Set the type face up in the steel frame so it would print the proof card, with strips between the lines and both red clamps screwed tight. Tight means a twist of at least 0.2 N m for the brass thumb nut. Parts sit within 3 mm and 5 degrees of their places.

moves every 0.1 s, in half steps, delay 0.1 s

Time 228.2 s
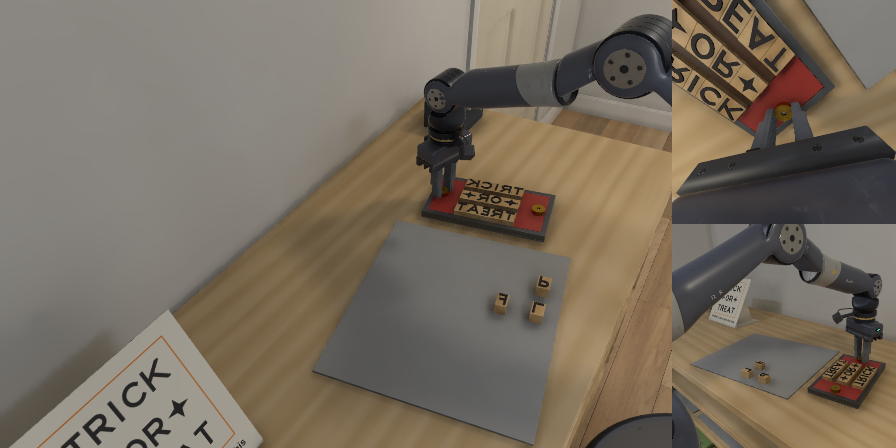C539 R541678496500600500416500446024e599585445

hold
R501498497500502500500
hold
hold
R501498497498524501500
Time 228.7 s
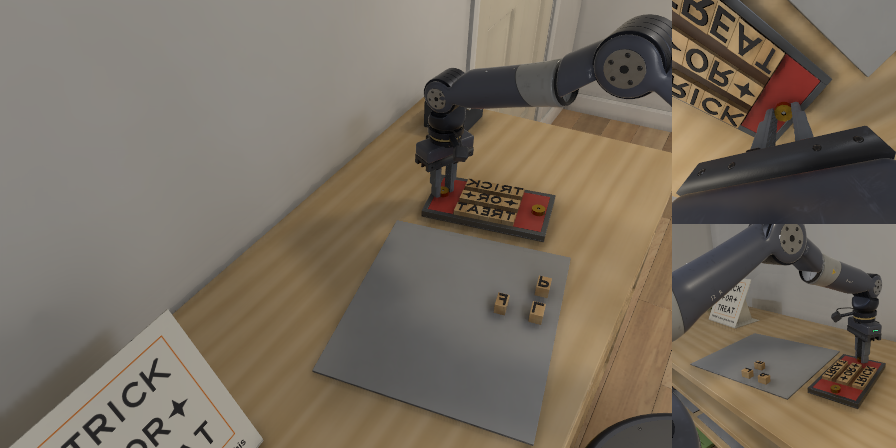C539 R541678496500600500412500453024e599585445

R500498496498544501500
R500498496500532500500
hold
hold
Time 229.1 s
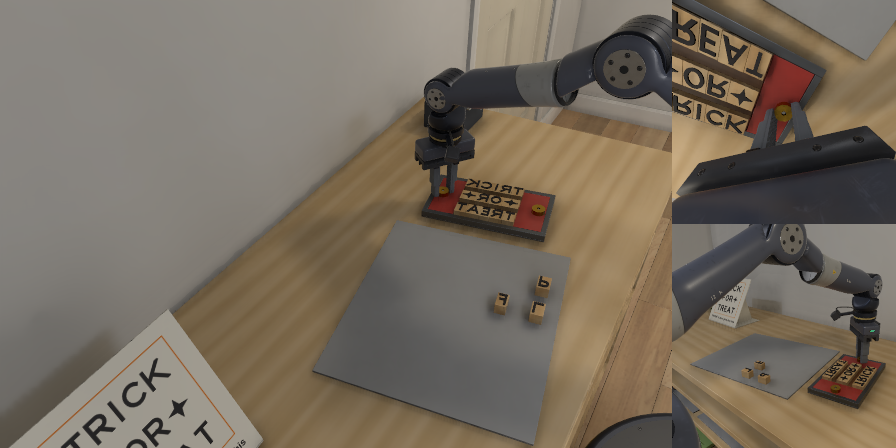C539 R541678496500600500404500472024e599585445

R500498496498526501500
R501498497498544501500
R501498497500532500500
R501498497500514500500
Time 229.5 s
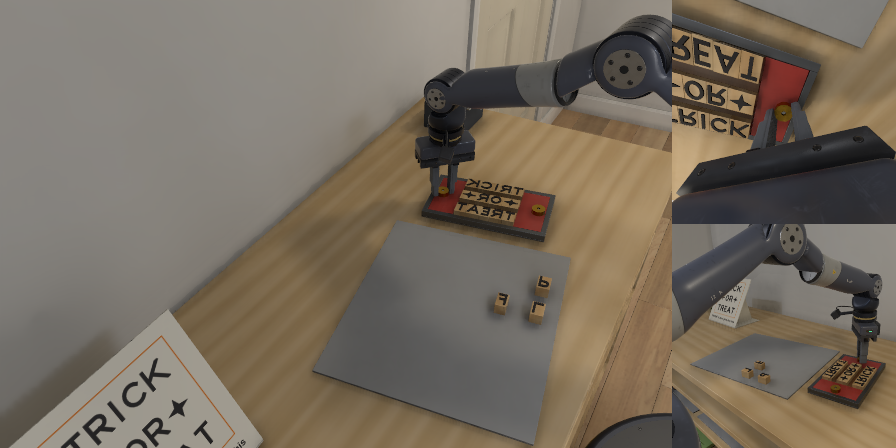C539 R541678496500600500401500487024e599585445

hold
hold
R499498498501522502500
R499498498501538502500
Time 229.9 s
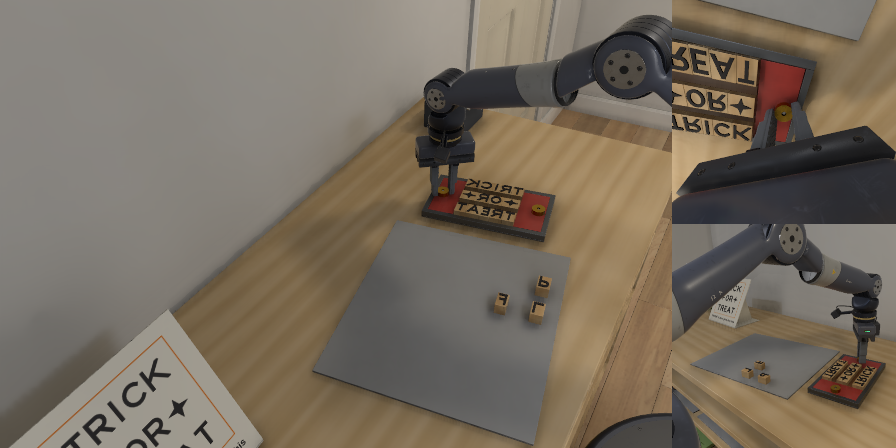C539 R541678496500600500400500494024e599585445

R499498498498528501500
R499498498498510501514
R500498500501504502508
hold
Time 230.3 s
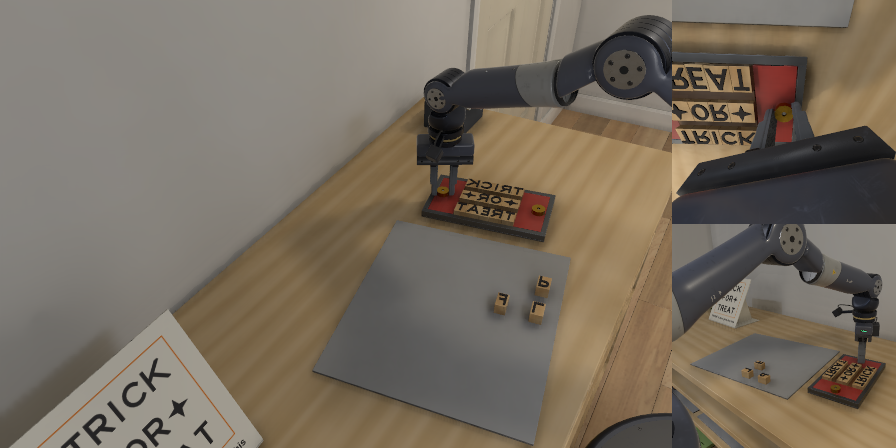C539 R541678496500600500400500510031e599585445

hold
R502496499500500500500
R502482499
R502464499
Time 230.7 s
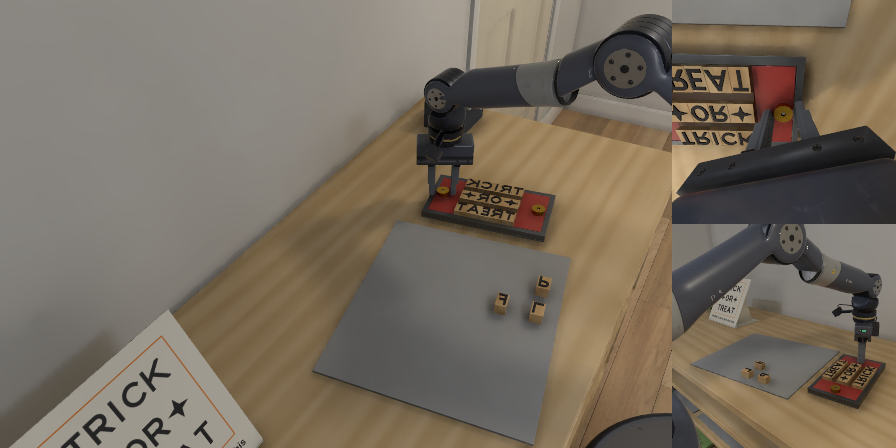C539 R541677496500600500401500511033e599584445

R502446499
R502432499
R502426499
R502432499
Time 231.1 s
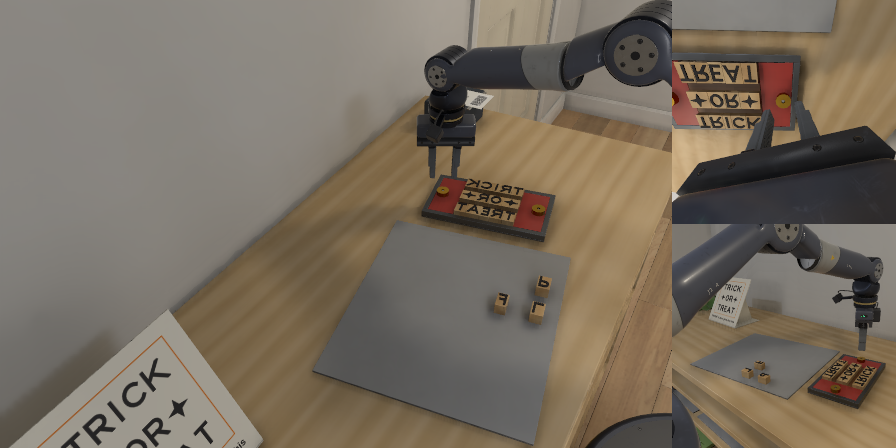C539 R541663496500600500401500511033e602578443

R502450499
R502472499
R502486499
hold
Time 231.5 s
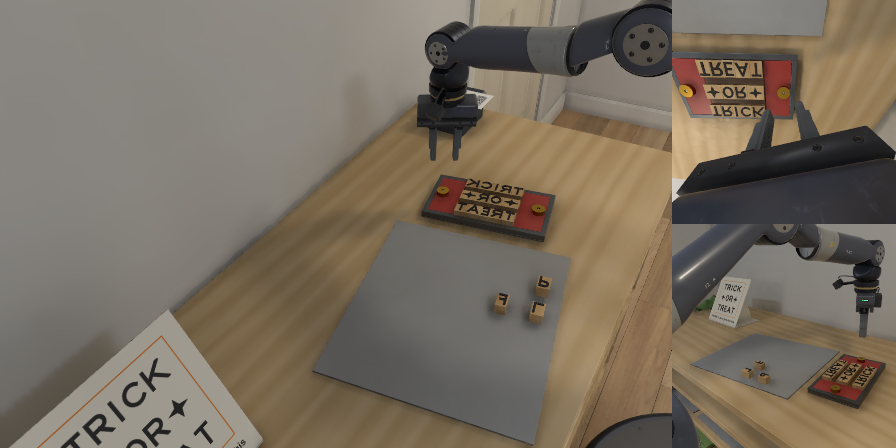C539 R541656496500600500401500511033e603575442

hold
hold
hold
hold
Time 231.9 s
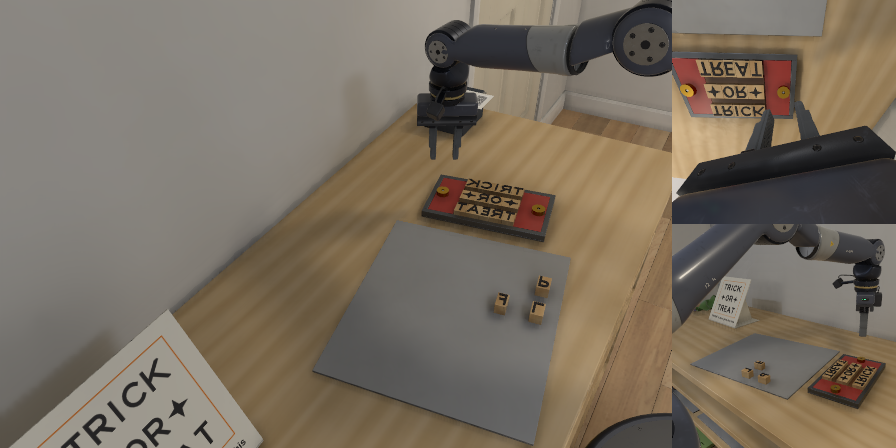C539 R541655496500600500401500511033e603575442

hold
hold
hold
hold
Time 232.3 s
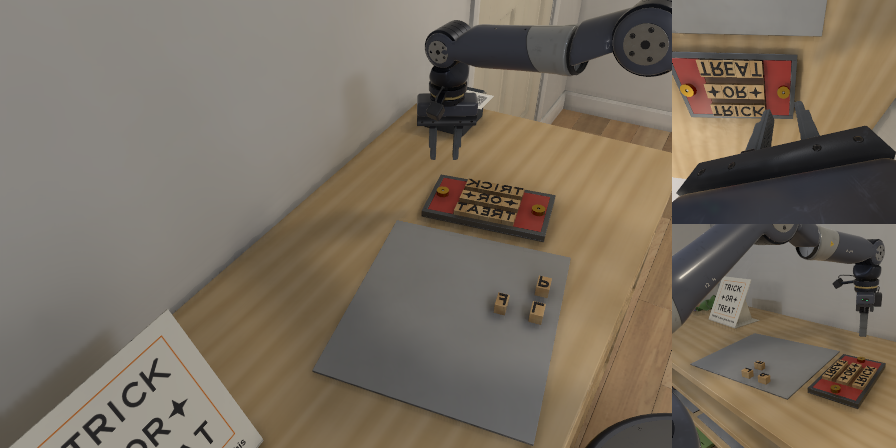C539 R541656496500600500401500511033e603575442

done
